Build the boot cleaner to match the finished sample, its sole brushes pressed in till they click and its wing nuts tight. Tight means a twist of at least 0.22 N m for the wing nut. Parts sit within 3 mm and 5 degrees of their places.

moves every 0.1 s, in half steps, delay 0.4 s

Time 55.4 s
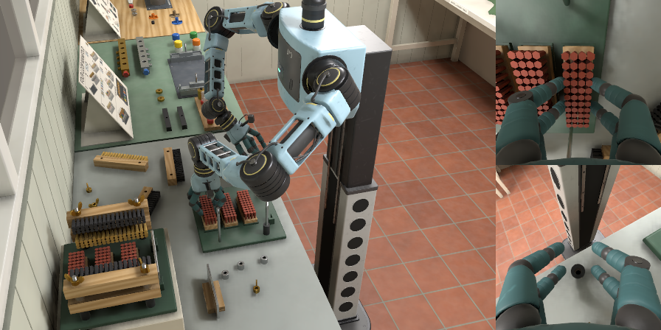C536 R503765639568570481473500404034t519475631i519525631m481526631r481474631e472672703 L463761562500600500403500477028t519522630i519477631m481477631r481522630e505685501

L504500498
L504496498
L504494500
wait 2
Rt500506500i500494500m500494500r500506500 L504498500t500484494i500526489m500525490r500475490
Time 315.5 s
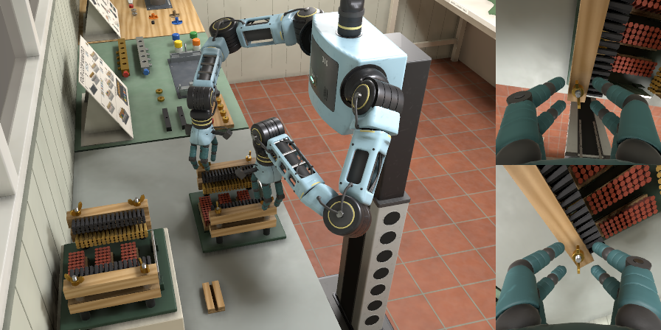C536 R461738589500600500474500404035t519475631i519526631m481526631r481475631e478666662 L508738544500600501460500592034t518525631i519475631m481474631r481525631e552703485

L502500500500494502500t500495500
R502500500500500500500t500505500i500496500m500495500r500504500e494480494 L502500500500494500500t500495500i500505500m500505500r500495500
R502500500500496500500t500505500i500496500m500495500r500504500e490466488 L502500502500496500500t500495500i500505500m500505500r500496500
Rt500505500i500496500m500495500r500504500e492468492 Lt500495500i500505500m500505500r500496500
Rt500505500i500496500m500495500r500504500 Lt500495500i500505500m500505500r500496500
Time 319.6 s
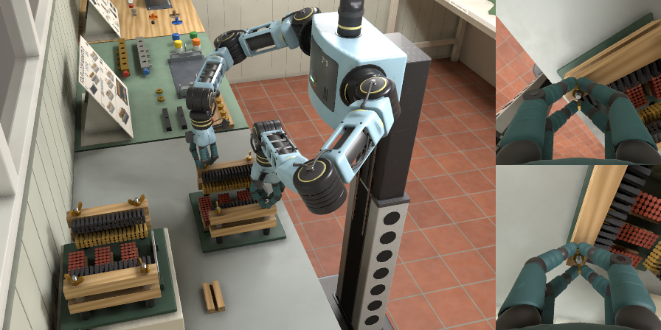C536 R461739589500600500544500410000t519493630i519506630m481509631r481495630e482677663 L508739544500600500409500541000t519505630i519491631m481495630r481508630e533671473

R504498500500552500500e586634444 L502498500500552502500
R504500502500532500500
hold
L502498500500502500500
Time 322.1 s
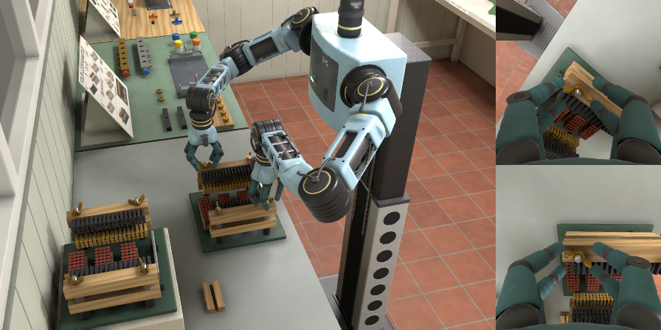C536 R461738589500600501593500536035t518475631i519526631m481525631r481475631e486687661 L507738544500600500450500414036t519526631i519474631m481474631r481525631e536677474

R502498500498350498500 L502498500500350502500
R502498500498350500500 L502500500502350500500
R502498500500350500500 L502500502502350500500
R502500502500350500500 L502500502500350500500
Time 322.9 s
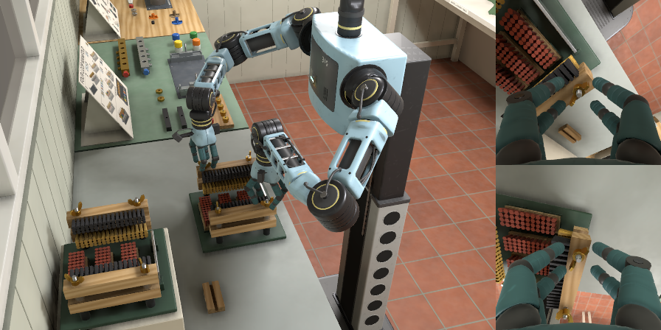C536 R461738589500600500447499585035t518475631i519526631m481525631r481475631e482678663 L507738544500600500594500467036t519526631i519474631m481474631r481525631e542686476

R502500500500350500500 L502498500500350500500
R502498500500350500500 L502500500500350500500
R502498502500352500500 L504500500500352500500e522534520
R502498502500368500500 L504500502500368502500
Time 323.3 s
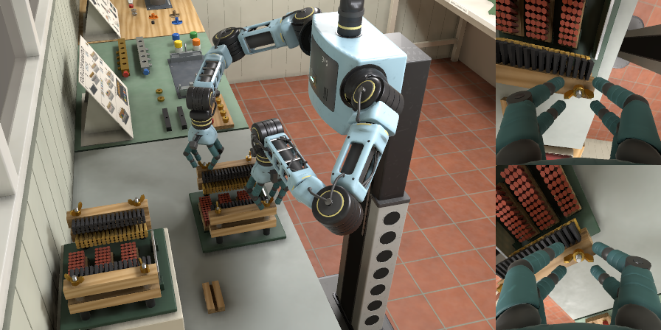C536 R461738589500600500401500513035t518475631i519526631m481525631r481475631e481675663 L507738544500600500585500552036t519526631i519474631m481474631r481525631e545692478

R502500500500386498500 L502500502500386502500
R502498500500400500500e490472492 L502500502498402500500
R502498500500428500500e488462492 L502500500500430500500
L502500500498460500500
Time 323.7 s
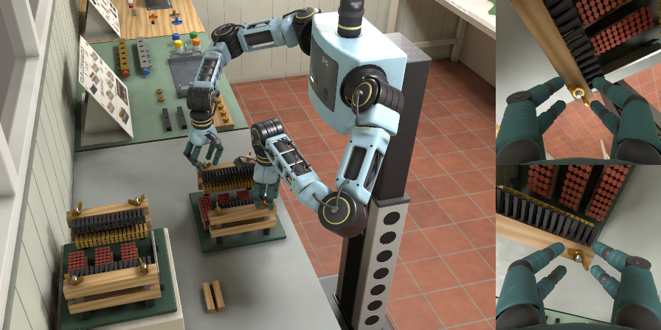C536 R461738589500600500426500433035t518475631i519526631m481525631r481475631e480672663 L507738544500600501515499599036t519526631i519474631m481474631r481525631e549698481

L502498500
hold
hold
hold
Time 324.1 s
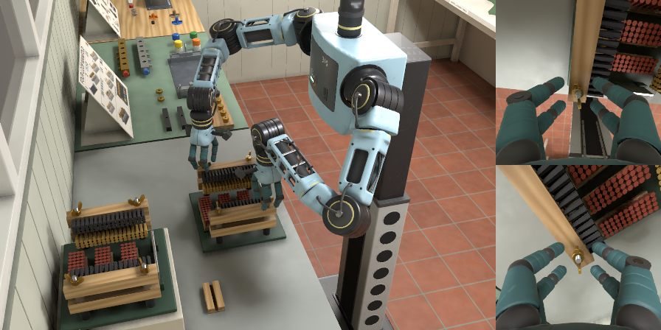C536 R461738589500600500471500404035t518475631i519526631m481525631r481475631e478668662 L507738544500600501462499593036t519526631i519474631m481474631r481525631e552702485

R502500500500498500500t500505500i500496500m500495500r500505500e494480492 L502500500500498500500t500495500i500506500m500505500r500495500
R502500500500496500500e490462488 L502500500500496500500
R502500500500496500500t500505500i500496500m500495500r500505500e488452484 L502500500500494500500t500495500i500506500m500505500r500495500
Rt500505500i500496500m500495500r500505500e490452486 L502500500t500495500i500506500m500505500r500495500
R502498502500498500500t500505500i500496500m500495500r500505500 Lt500495500i500506500m500505500r500495500
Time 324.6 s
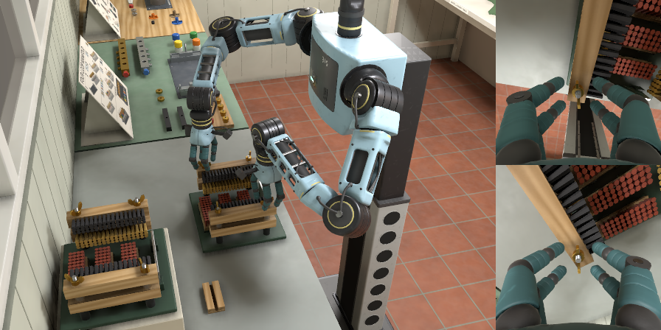C536 R461738589500600500474500403035t518475631i519526631m481525631r481475631e478666662 L507738544500600500459500591035t519526631i519474631m481474631r481525631e552703485

R502498502t500505500i500496500m500495500r500505500 Lt500495500i500506500m500505500r500495500
Rt500505500i500496500m500495500r500505500 Lt500495500i500506500m500505500r500495500
Rt500505500i500496500m500495500r500505500 L502500502t500495500i500506500m500505500r500495500
Rt500505500i500496500m500495500r500505500 Lt500495500i500506500m500505500r500495500
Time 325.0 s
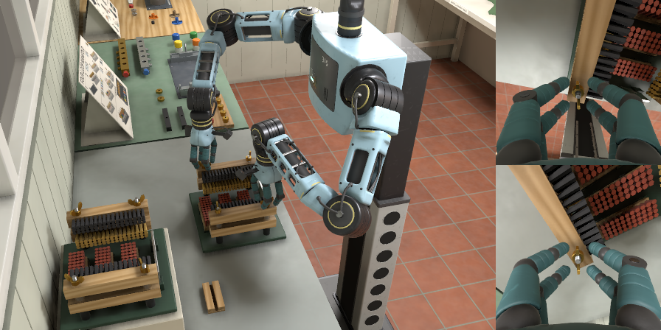C536 R461738589500600500476500403023t518482631i519520631m481519631r481481631e476659660 L507738544500600500457500590021t519519631i519482631m481481631r481519631e552703485

Rt500505500i500496500m500495500r500505500 Lt500495500i500506500m500505500r500495500
Rt500505500i500496500m500495500r500505500 L502500500t500495500i500501500m500505500r500495500
R502500500500508500500t500505500i500496500m500495500r500505500 L502500500500506500500t500495500i500500499m500505500r500495500
R502500500500546500500t500499500i500496500m500499500r500505500e498496494 L502500500500544500500t500496500m500505500r500499500
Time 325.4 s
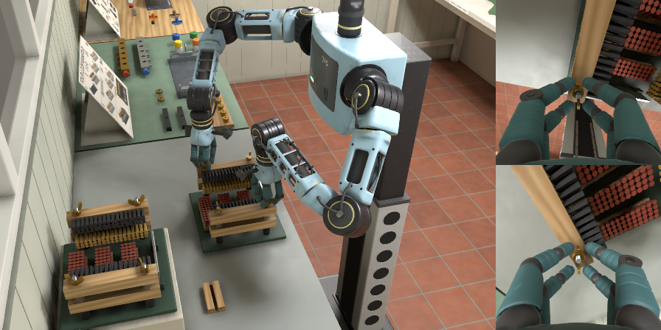C536 R461738589500600500477500403012t518488631i519516631m481513631r481487631e476657660 L507738544500600500456500590007t519512631i519489631m481486631r481513631e552703485

R502500500500588500500i500496501r500500499 L502500500500586500500t500499500i500504499m500501500r500498499
R502500500500620500500i500496500m500500499r500499499 L502500500500618500500t500492496i500518493m500513494r500484493
R502500500500634500500i500495500 L502500500500630500500t500485490i500530483m500523485r500472483
R502500502500638500500t500506498i500494498m500492497r500507498 L502500500500632500500t500479486i500535476m500531478r500465476
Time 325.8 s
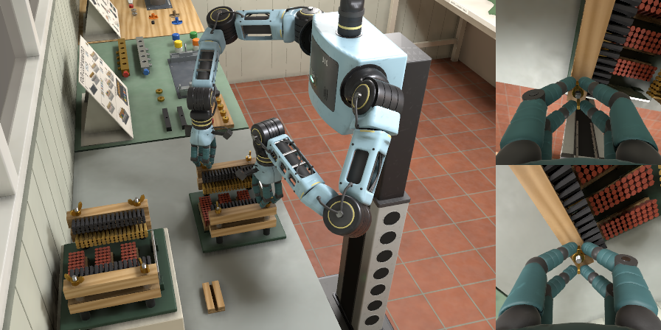C536 R461738589500600500474500403003t518492632i519511631m481509632r481492631e476657660 L507738544500600500458500591002t519507631i519489632m481491631r481509632e552703485

R502500502500638502500t500514493i500483490m500479489r500520490 L502500500500634500500i500533478m500530479r500467477
R502500502500638502500t500522488i500473482m500468481r500529482 L502498500500634500500m500529480
R502500502500640502500t500522487i500470478m500466478r500530479 L502498500500634500500t500480488e478462480
R502498502500640500500 L500498498500634500500
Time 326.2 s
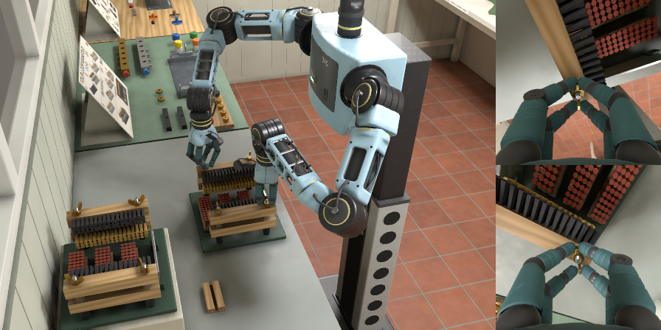C536 R461738589500600500419500441002t518489632i519507631m481511631r481492631e476657660 L507739544500600500523500597000t519506630i519492631m481494630r481508631e549699482

R502498502500640500500 L500498498500634500500
R502498502500638500500e500502500 L500498498500634500500
R504498502500638502500 L500498498500634500500
R504498502500638502500 L500498498500634500500
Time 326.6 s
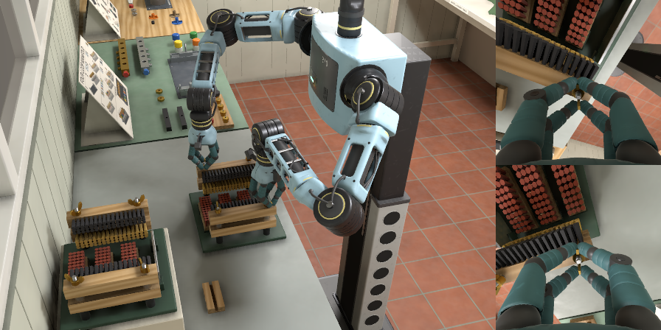C536 R461739589500600501402500518000t518492630i519506630m481508631r481495630e476659660 L508739544500600500585500553000t519506630i519492631m481494630r481508631e546694479

R504498502500638502500 L500498498500626500500
R504498502500640500500 L500498500500590500500
R504498502500640500500
R504498502500640502500 L498498500500518502500
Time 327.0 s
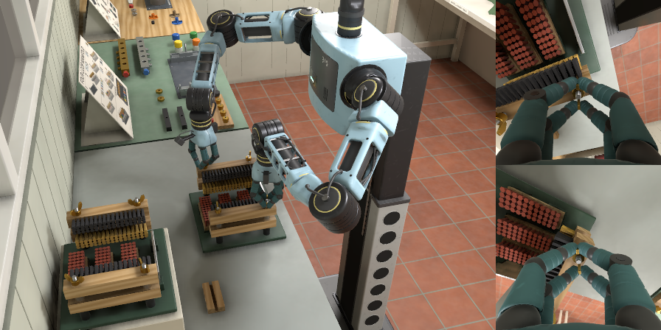C536 R461739589500600501445500584000t518492630i519506630m481508631r481495630e476660660 L508739544500600500597500477000t519505630i519492631m481494630r481508631e543688477

R504498502500630502500
R504498500500594502500
hold
R504498500500518500500
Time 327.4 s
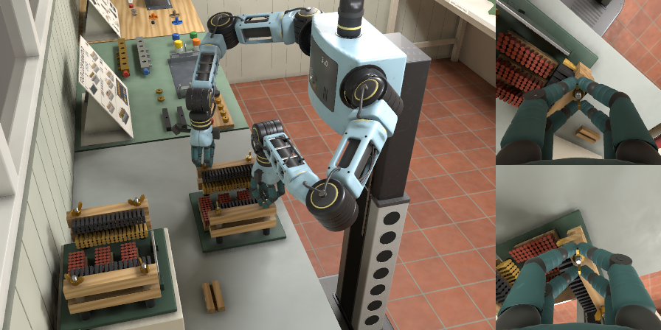C536 R461739589501600500523499597000t518492630i519506630m481508631r481495630e477662661 L508739544500600500575500434000t519505630i519492631m481494630r481508631e541685475

L498498500500500500500
hold
hold
R504498500500538500500 L498498500500538502500
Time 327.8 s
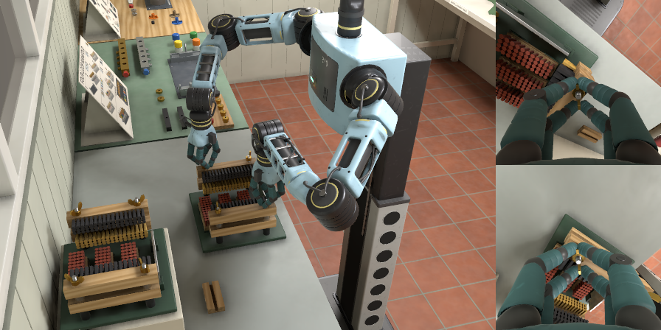C536 R461739589500600500567500574000t518492630i519506630m481508631r481495630e477663661 L508739544500600500574500433000t519505630i519492631m481494630r481508631e541685475

R504498500500576502500e500500498 L498498500500576502500e488480496
R504498500500606502500 L498498500500604502500
R504498500500616500500 L498498500500612500500
R504498500500620500500t500521488i500472480m500468478 L498498500500616500500
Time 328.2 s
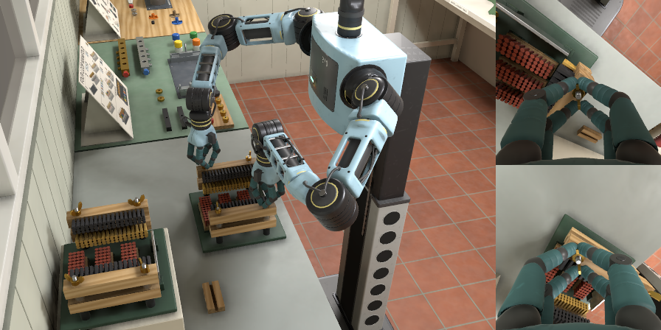C536 R461739589500600500569500573000t518492630i519506630m481508631r481495630e477664661 L508739544500600500574500433000t519505630i519492631m481494630r481508631e541685475

R504498500500616500500 L498498500500614502500
R504498500502602500500 L498498500500600502500t499482489i500533477m500527481r500465476
R504498500500582500500i500474482m500466478 L498498500500580502500
R504498498500552500500 L498498500498552500500
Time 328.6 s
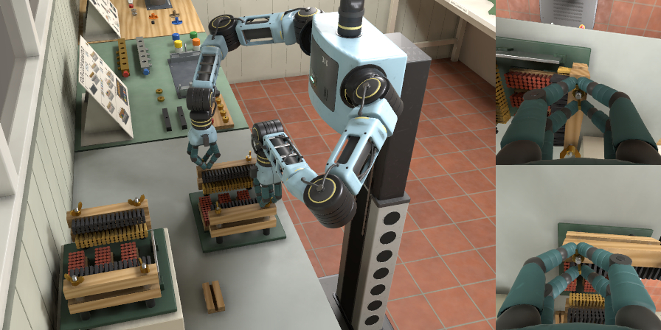C536 R461739589500600500597500523000t518491630i519505630m481509631r481495630e477664662 L508739544500600500526500403000t519505630i519491631m481495630r481509631e539682475

Ri500476483m500465477r500527481 Lt499484491
hold
L500498502500506502500
Ri500477484r500526481 Li500537476m500525482r500464475
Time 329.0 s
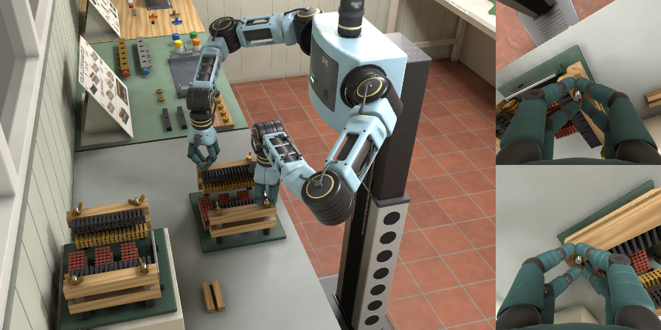C536 R461739590500600500595500468000t518489631i519503629m481511632r481497629e478666662 L508739544500600501473501404000t519503629i519489632m481496630r481510632e538679474

hold
hold
Rt501513495i500488493m500480491r500514492 L498496502t500492496i500520490m500513492r500479490
R502496500t500499500i500499500m500501500r500501500 Lt500499500i500499500m500499500r500499500
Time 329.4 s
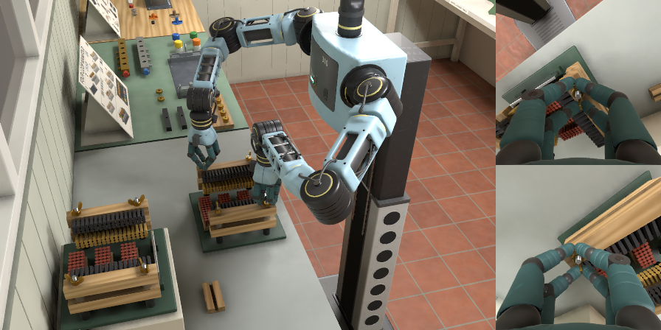C536 R461739590500600500593500463000t517489631i519503629m481511632r481497629e478666662 L508739544500600500466500406000t519502629i519488632m481497629r481511632e537679474

R502494500t500498500i500502500m500502500r500498500 L498494500t500502500i500498500m500498500r500502500
R502492500t500497500i500504500m500504500r500496500 L500492502t500504500i500496500m500496500r500504500
R502484500t500491499i500515500m500509499r500486500 L500484502t500512500i500492499m500489500r500509499
R504474500500496500500t501485499i500520501m500514499r500480501 L500476502500496500500t500520501i500485498m500481501r500515498
R508466502500468500500t501490500m500510499 L488466498500466500500i500490499r500510499
R514464504500434500500t501497500i500510501m500505499e498474506 L472462496500432500500t500510501i500496499e488490502
